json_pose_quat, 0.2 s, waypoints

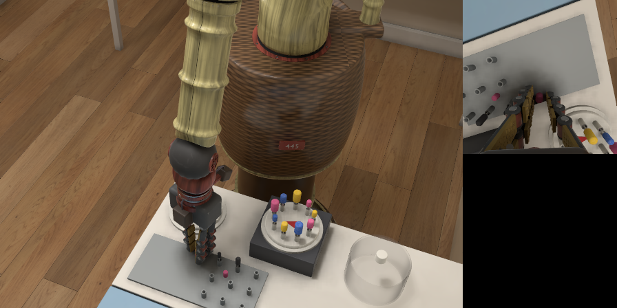R 466 -218 30, 0 0 -100, -64 -77 0, 22. Camera 1174 -181 1058, -69 3 -73, 3 100 1
{"arm": {"position": [0.466, -0.218, 0.030], "rotation": [0.001, 0.940, -0.342, -0.002], "gripper": 0.022}}

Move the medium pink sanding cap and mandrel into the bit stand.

{"arm": {"position": [0.466, -0.218, 0.028], "rotation": [0.000, 0.940, -0.342, 0.002], "gripper": 0.000}}
